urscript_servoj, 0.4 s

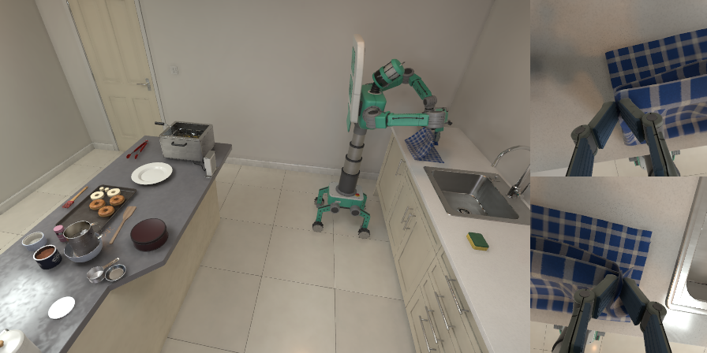R joints 107 27 73 102 -90 -74 74, 539 -130 159, 23 0 -97, 0 -100 0, 5. L joints 115 21 63 100 -83 -66 75, 539 106 159, 24 0 -97, 0 -100 0, 4. Torso joints 401. Base. Camera -382 -2172 1107, -15 80 -58, 98 19 1
servoj([1.8741, 0.4793, 1.2679, 1.7728, -1.5684, -1.2940, 1.2834]) # right
rq_move(244) # right
servoj([2.0096, 0.3699, 1.0930, 1.7476, -1.4545, -1.1435, 1.3132]) # left
rq_move(247) # left
set_torso([0.401])
set_base([0.000, 0.000, 0.0000])

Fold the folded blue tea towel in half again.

servoj([1.7470, 0.4134, 1.2596, 1.5513, -1.5227, -1.2764, 1.1246]) # right
rq_move(255) # right
servoj([1.8643, 0.3128, 1.0850, 1.5341, -1.4061, -1.1394, 1.1569]) # left
rq_move(242) # left
set_torso([0.400])
